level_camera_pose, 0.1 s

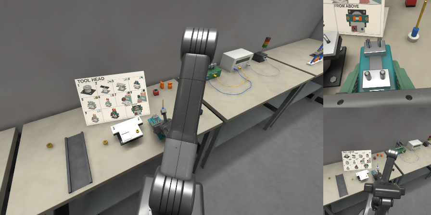R -30 661 572, -38 57 73, 88 0 47, 50. Base. Camera 736, 0 68 73, 100 0 0
R493665393462557573588500547050 B500500500

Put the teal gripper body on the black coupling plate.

R493665393462557573588500547040
